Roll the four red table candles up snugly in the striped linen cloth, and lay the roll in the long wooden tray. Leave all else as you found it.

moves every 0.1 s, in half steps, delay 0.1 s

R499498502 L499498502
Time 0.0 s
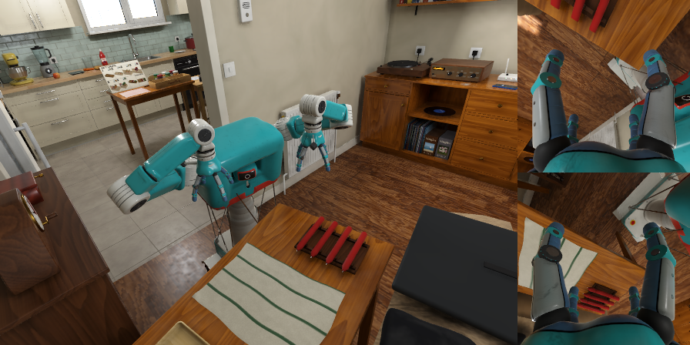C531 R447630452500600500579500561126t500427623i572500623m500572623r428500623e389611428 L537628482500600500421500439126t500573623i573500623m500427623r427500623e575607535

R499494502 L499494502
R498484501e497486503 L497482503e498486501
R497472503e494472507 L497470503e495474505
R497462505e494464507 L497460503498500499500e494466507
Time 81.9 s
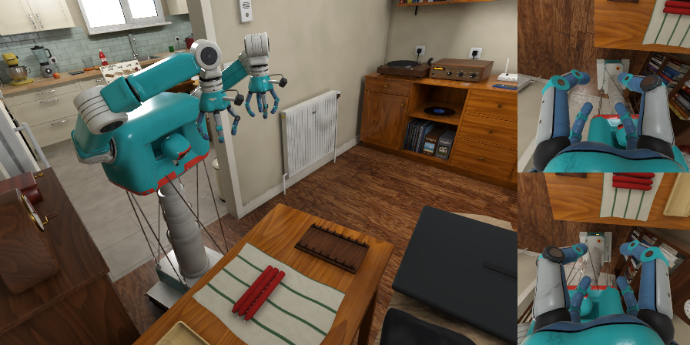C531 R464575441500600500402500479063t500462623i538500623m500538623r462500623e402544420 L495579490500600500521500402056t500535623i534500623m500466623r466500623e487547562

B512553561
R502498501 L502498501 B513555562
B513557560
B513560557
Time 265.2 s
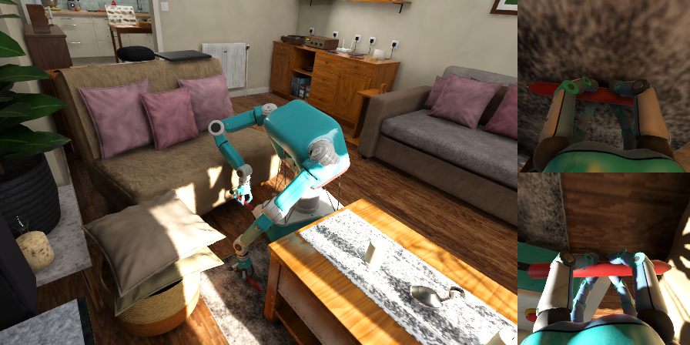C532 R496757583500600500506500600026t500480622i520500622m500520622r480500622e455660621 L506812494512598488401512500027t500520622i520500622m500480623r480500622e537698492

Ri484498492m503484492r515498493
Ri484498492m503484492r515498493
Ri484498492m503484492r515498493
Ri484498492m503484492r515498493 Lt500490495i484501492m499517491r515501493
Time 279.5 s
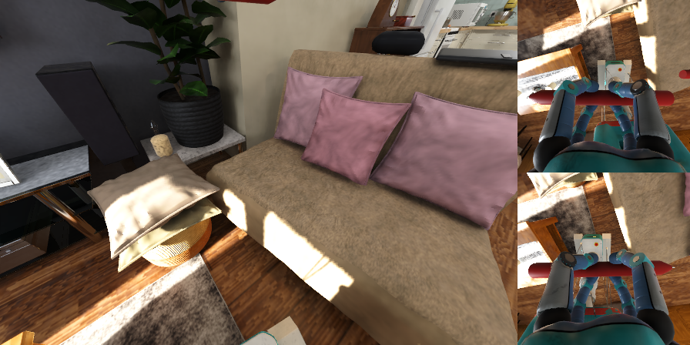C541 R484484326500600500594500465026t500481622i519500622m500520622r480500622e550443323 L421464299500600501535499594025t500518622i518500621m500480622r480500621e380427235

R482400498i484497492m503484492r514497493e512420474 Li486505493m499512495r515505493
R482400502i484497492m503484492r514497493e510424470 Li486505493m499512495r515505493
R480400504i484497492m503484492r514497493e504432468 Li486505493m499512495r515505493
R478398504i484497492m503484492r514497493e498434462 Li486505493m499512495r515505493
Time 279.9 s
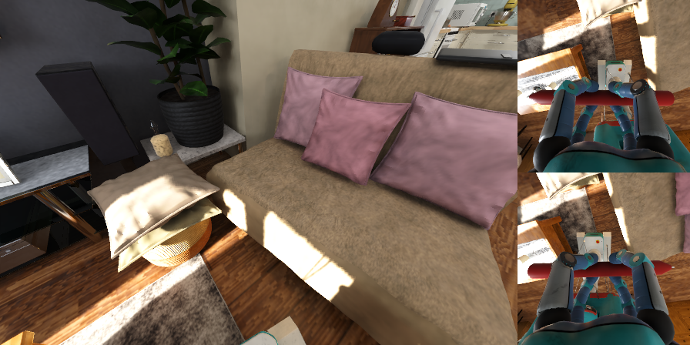C541 R480461326501600500593499465026t500481622i519500622m500520622r481500621e545426316 L421464299500600501535499594025t500518621i518500621m500480622r480500621e380426235

R482424502i484497492m503484492r514497493e504452470 L498502496i487505493m499512495r515505493
R490466500i484497492m503484493r514497494e520480492 Li487505493r515505493
Ri484497492m503484493r514497494 Li487505494m499512495r515505493
Ri484497492m503484493r514497494 Li487505494m499512495r515505493
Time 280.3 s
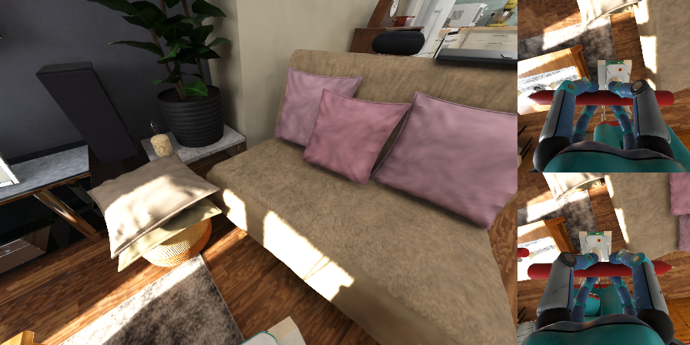C540 R477446327501600500594499465026t500481622i519500622m500520622r481500621e539415308 L421463299500600501535499594025t500518621i518500621m500480622r480500621e380426235

R496500498500500500500i484497492m503484492r514497493 Li487505494m499512495r515505493
Ri484497492m503484492r514497493 Li487505494m499512495r515505493
Ri484497492m503484492r514497493 Li487505494m499512495r515505493
Ri484497492m503484492r514497494 L496500494i487505494m499512495r515505493
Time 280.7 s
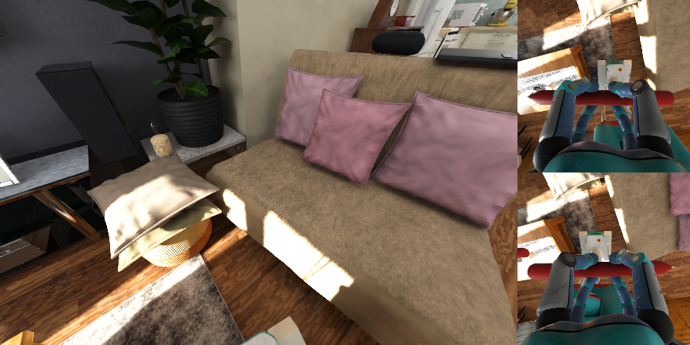C541 R477446327501600500594499465026t500481622i519500622m500520622r481500621e538415308 L421463299500600501535499594025t500518621i518500621m500480622r480500621e380426235

Ri484497492m503484492r514497494 Li487505494m499512495r515505493
Ri484497492m503484492r514497494 Li487506494m499512495r515505493
Ri484497492m503484492r514497493 Li487506494m499512495r515505493
Ri484497492m503484492r514497493 Li487506494m499512495r515506493
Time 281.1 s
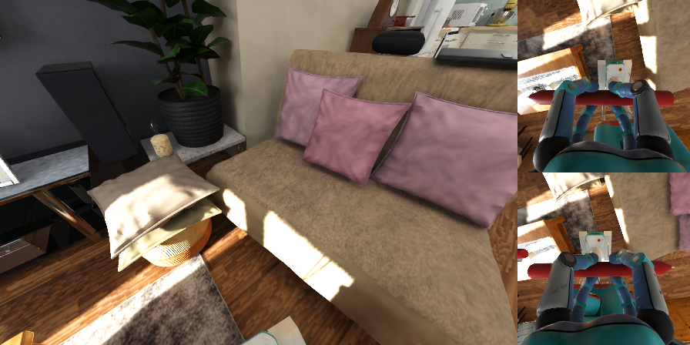C541 R477446327501600500594499465026t500481622i519500622m500520622r480500621e538415308 L421463298500600501535499594025t500518621i519500621m500480622r480500621e380426234

Ri484497492m503484493r514497494 Li487506494m499512495r515506493 B500500501
Ri484497492m503484492r514497494 Li487506494m499512495r515506493 B500500510
Ri484497492m503484492r514497494 Li487506494m499512495r515506493 B500500525
Ri484497492m503484492r514497494 Li487506494m499512495r515506493 B500501542
R494498496i484497492m503484492r514497494 Li487506494m499512495r515506493 B500502554
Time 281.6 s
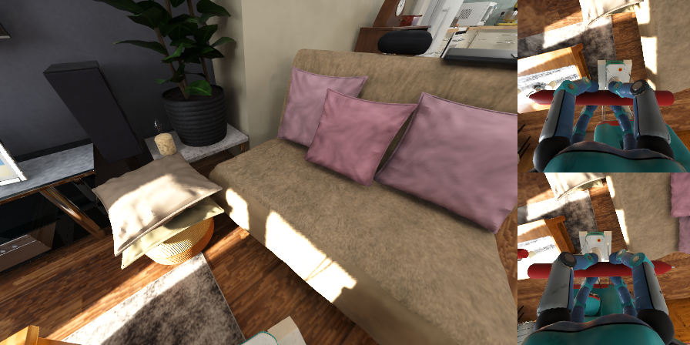C540 R482450333500600500594500465026t500481622i519500622m500520622r480500621e542419314 L425467304500600500535500594025t500518621i519500621m500480622r480500621e385430238

Rt500511494i484497492m503484492r514497494 L494502496i487506494m499512495r515506493 B500504562
R494500499i484497492m503484492r514497494 Li487506494m499512495r515506493 B500506566
Ri484497492m503484492r514497494 Li487506494m499512495r515506493 B500508565
Ri484497492m503484492r514497494 Li487506494m499512495r515506493 B500511559
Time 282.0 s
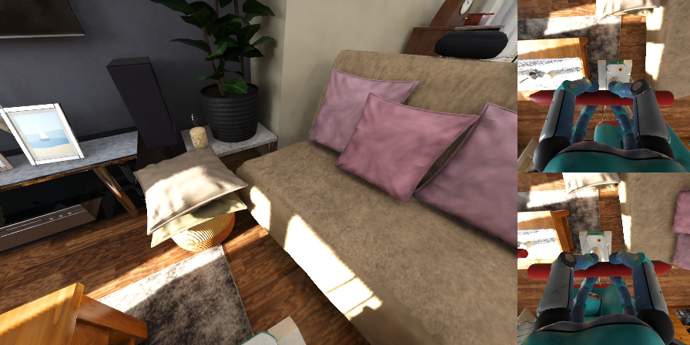C540 R477452329501600500595499468025t500481622i519500622m500520622r480500621e538421312 L421469298500600501532499595025t500518621i518500621m500480622r480500621e383432233

Ri484497492m503484492r514497494 Li487506494m499512495r515506493 B500513550
Ri484497492m503484492r514497494 Li487506494m499512495r515506493 B500516537
Ri484497492m503484492r514497494 Li487506494m499512495r515506493 B500517523
R500500500i484497492m503484492r514497494 Li487506494m499512495r515506493 B499518509
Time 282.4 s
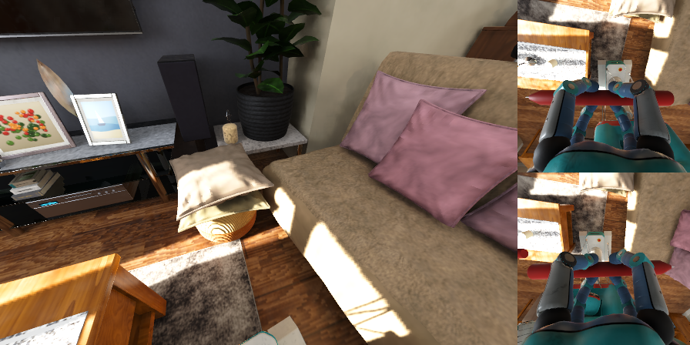C541 R479450329501600500594499466025t500481622i519500622m500520622r480500621e540420311 L422468300500600501534499594025t500518621i518500621m500480622r480500621e383430235

Ri484497492m503484492r514497494 L502500496i487506494m499512495r515506493 B492519504
Ri484497492m503484492r514497494 Li487506494m499512495r515506493 B482519504
Ri484497492m503484492r514497494 Li487506494m499512495r515506493 B472516518
Ri484497492m503484492r514497494 Li487506494m499512495r515506493 B463515522
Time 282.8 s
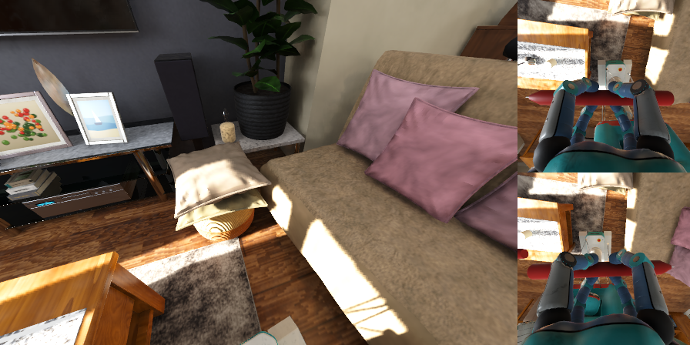C541 R481450329501600500593499464025t500481622i519500622m500520622r480500621e543419307 L424467300500600500536500593025t500518621i518500621m500480622r480500621e384429234

Ri484497492m503484492r514497494 Li487506494m499512495r515506493 B455514523
Ri484497492m503484492r514497494 Li487506494m499512495r515506493 B447513524
Ri484497492m503484492r514497494 Li487506494m499512495r515506493 B441512524
Ri484497492m503484492r514497494 Li487506494m499512495r515506493 B438510524
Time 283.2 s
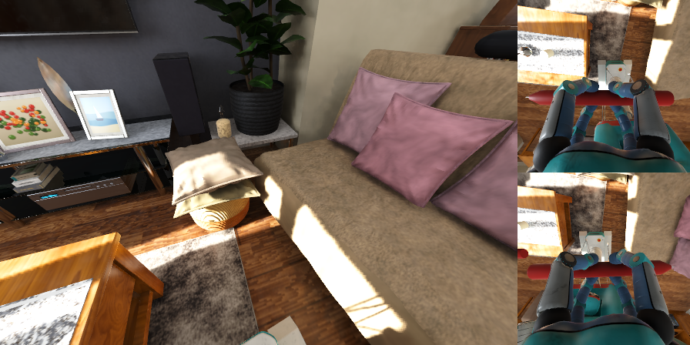C541 R477450330501600500594499466025t500481622i519500622m500520622r480500621e540419308 L420467300500600500534500594025t500518621i518500621m500480622r480500621e382430232

Ri484497492m503484492r514497494 Li487506494m499512495r515506493 B437509524
R496500500i484497492m503484492r514497494 Li487506494m499512495r515506493 B438508524
Ri484497492m503484492r514497494 Li487506494m499512495r515506493 B440507524
Ri484497492m503484492r514497494 Li487506494m499512495r515506493 B445506524
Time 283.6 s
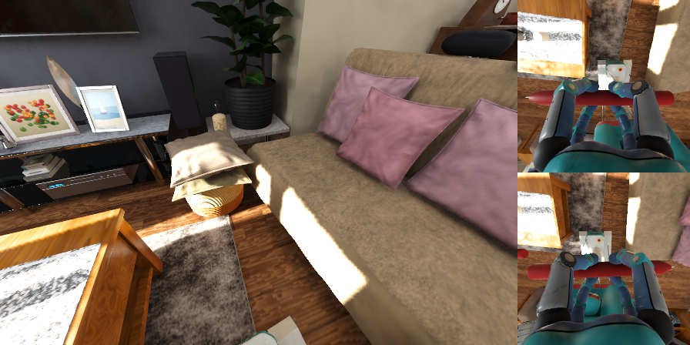C541 R479452328501600500594499465025t500481622i519500622m500520622r480500621e540422309 L422470299500600501535499594025t500518621i518500621m500480622r480500621e382432235

Ri484497492m503484492r514497494 Li487506494m499512495r515506494 B452505524
Ri484497492m503484492r514497494 Li487506494m499512495r515506494 B460504524
Ri484497492m503484492r514497494 Li487506494m499512495r515506493 B470504524
Ri484497492m503484492r514497494 Li487506494m499512495r515506493 B482504523
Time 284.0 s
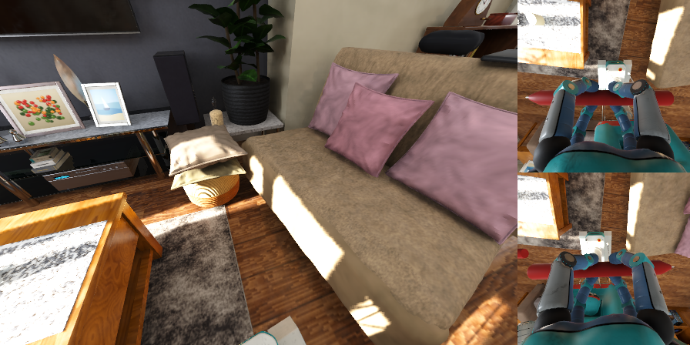C540 R478450327500600500594500465025t500481622i519500622m500520622r480500621e539420308 L422467298500600501534499594025t500518621i518500621m500480622r480500622e381430234

Ri484497492m503484492r514497494 Li487506494m499512495r515506493 B492504522
Ri484497492m503484492r514497494 Li487506494m499512495r515506493 B496504518
Ri484497492m503484492r514497494 Li487506494m499512495r515506493 B493505518
Ri484497492m503484492r514497494 Li487506494m499512495r515506493 B488505521
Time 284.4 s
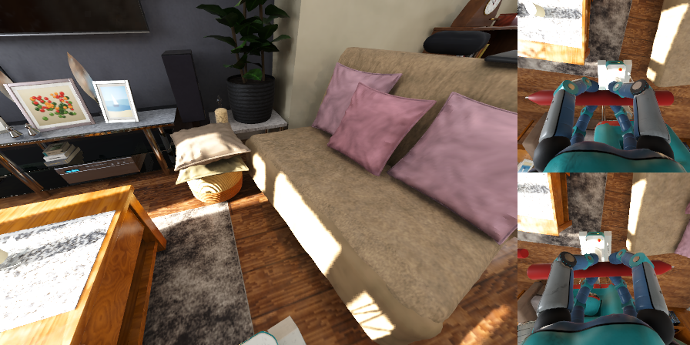C541 R479451330501600500594499465025t500481622i519500622m500520622r480500621e541420311 L422468301500600501534499594025t500518621i518500621m500480622r480500622e383431237

Ri484497492m503484492r514497494 Li487506494m499512495r515506493 B483505530
Ri484497492m503484492r514497494 Li487506494m499512495r515506493 B477505540
Ri484497492m503484492r514497494 Li487506494m499512495r515506493 B471504552
Ri484497492m503484492r514497494 Li487506494m499512495r515506493 B466503563
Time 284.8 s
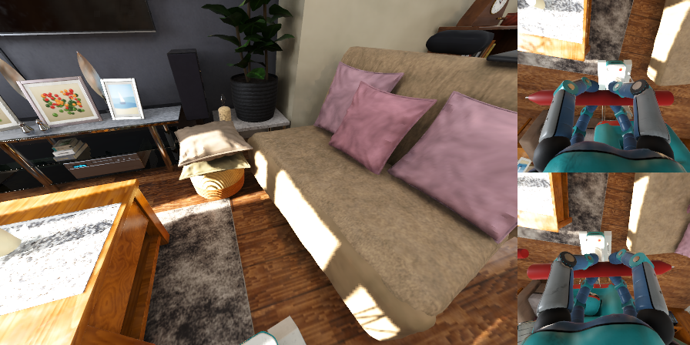C541 R479450332501600500593499464025t500481622i519500622m500520622r480500621e540420311 L422468304500600501536499593025t500518621i518500621m500480622r480500622e382430238

Ri484497492m503484492r514497494 L496500492i487506494m499512495r515506493 B462504568
R494498498t500510495i484497492m503484492r514497494 Li488506494m499512495r515506493 B458504574
R496500500i484497492m503484492r514497494 Li488506494m499512495r515506493 B453504580
R496500498500498500500i484497492m503484492r514497494 L498502498500498500500i488506494m499512495r515506493 B449505585
